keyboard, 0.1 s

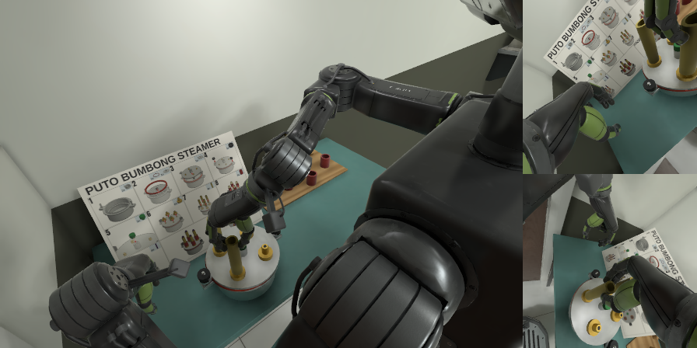R -85 443 336, -3 100 2, -100 -3 5, 18, tips 15 30 124, 24 63 125, 6 64 125, -10 43 56, -22 42 51. L -246 498 260, 0 100 0, 35 0 -94, 41, tips 15 -19 124, 23 -75 125, 6 -75 125, -10 -40 66, -22 -39 60. Base. Camera 1470, -4 62 78, 100 6 0

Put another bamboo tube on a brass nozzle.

R> f2 x15
